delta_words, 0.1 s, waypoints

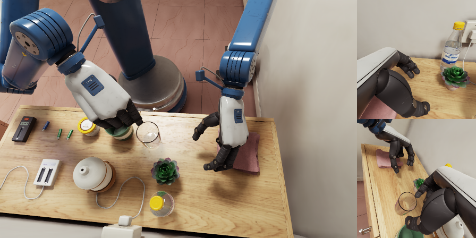R -172 492 266, 10 99 9, 65 0 -76, 38, tips 21 26 176, 22 107 178, 9 62 106, -14 57 94, -30 56 85. L 57 582 169, -48 84 -24, -37 5 93, 84, tips 22 -14 177, 33 -120 178, 8 -119 178, -14 -57 94, -31 -56 85. Camera 671, -4 90 44, 100 4 0

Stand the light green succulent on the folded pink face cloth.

R left 35 away 2 tipnear 1 ccw 6 tipleft 2 open 1t500500500m500499500r500500499l500500499 L left 43 down 3 away 9 tipnear 5 ccw 16 tipleft 12 open 1t500500500i500501500m500500500r500500499l501501499
